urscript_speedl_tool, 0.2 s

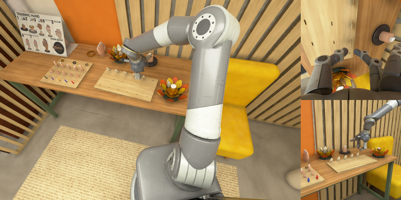R -59 655 672, 11 93 36, 26 -38 89, 15, tips 0 -20 176, 30 122 159, 0 18 178, -30 125 157. Base. Head -10 56. Camera 771, 0 83 56, 100 0 0

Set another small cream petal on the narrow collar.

speedl(in_tool([-0.006, 0.004, 0.065, 0.01, 0.02, 0.00]), a=5)
rq_move(230)
set_thumb([0.000, 0.000, 0.000])
set_index([0.000, 0.000, 0.000])
set_middle([0.000, 0.000, 0.000])
set_ring([0.000, 0.000, 0.000])
set_base([0.000, 0.000, 0.00])
set_head([0.00, 0.00])
